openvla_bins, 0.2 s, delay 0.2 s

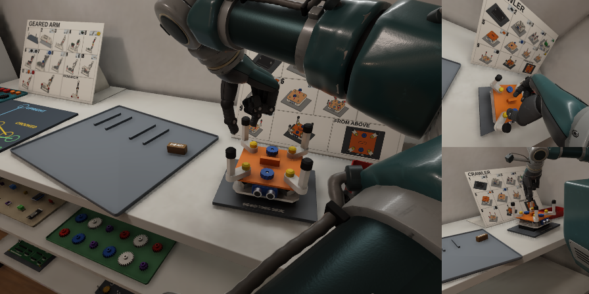R 43 -44 484, 1 85 53, 80 -32 50, 18, tips 15 24 124, 15 70 125, 6 43 73, -10 41 63, -21 39 58. Camera 377, -1 -85 -53

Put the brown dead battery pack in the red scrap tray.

103 128 155 127 107 115 46 128 128 128 128 128 128 128 128 128 128 128 129 128 128 128
